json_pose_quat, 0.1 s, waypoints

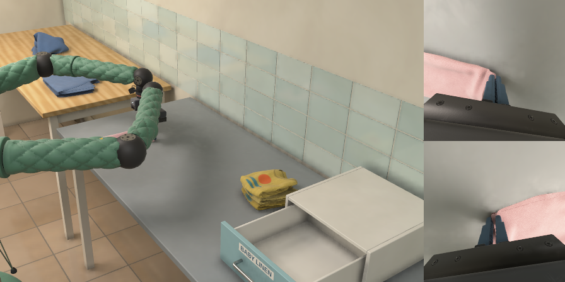R 857 -129 17, -6 1 -100, -100 7 6, 8. L 884 -24 41, -1 -5 -100, 100 -7 -1, 2. Base. Camera -135 -1909 1020, 53 72 -45, 81 -59 1
{"right": {"position": [0.857, -0.129, 0.017], "rotation": [0.019, 0.680, -0.732, -0.022], "gripper": 0.008}, "left": {"position": [0.884, -0.024, 0.041], "rotation": [0.014, 0.730, 0.682, -0.023], "gripper": 0.002}, "base": [0.000, 0.000, 0.000]}

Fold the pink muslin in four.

{"right": {"position": [0.855, -0.129, 0.014], "rotation": [0.022, 0.680, -0.732, -0.022], "gripper": 0.005}, "left": {"position": [0.884, -0.023, 0.040], "gripper": 0.000}, "base": [0.000, 0.000, -0.001]}
